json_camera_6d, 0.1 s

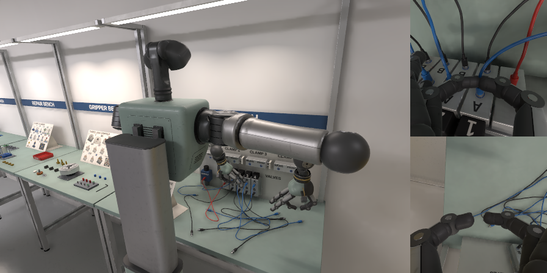R 380 298 907, 7 92 39, -98 -1 19, 11, tips 0 -15 129, 23 103 129, 0 14 130, -23 103 129. L 156 280 1342, 39 86 34, -78 10 62, 0, tips 0 8 129, 23 -78 145, 0 -5 131, -23 -77 145. Base. Camera 793, -5 -95 -31
{"right": {"position": [0.380, 0.298, 0.907], "rotation": [-0.180, 0.393, -0.902, -0.981, -0.010, 0.191], "gripper": 0.011, "thumb": [0.000, -0.015, 0.129], "index": [0.023, 0.103, 0.129], "middle": [0.000, 0.014, 0.130], "ring": [-0.023, 0.103, 0.129]}, "left": {"position": [0.156, 0.280, 1.342], "rotation": [-0.495, 0.507, -0.706, -0.778, 0.104, 0.620], "gripper": 0.000, "thumb": [0.000, 0.008, 0.129], "index": [0.023, -0.078, 0.145], "middle": [0.000, -0.005, 0.131], "ring": [-0.023, -0.077, 0.145]}, "base": [0.000, 0.000, 0.000]}

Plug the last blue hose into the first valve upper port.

{"right": {"position": [0.381, 0.303, 0.931], "rotation": [-0.269, 0.402, -0.875, -0.961, -0.045, 0.275], "gripper": 0.011, "thumb": [0.000, -0.015, 0.129], "index": [0.023, 0.103, 0.129], "middle": [0.000, 0.014, 0.130], "ring": [-0.023, 0.103, 0.129]}, "left": {"position": [0.155, 0.279, 1.342], "rotation": [-0.497, 0.504, -0.706, -0.777, 0.104, 0.621], "gripper": 0.000, "thumb": [0.000, 0.010, 0.127], "index": [0.023, -0.093, 0.137], "middle": [0.000, -0.005, 0.128], "ring": [-0.023, -0.095, 0.135]}, "base": [0.000, 0.000, 0.000]}
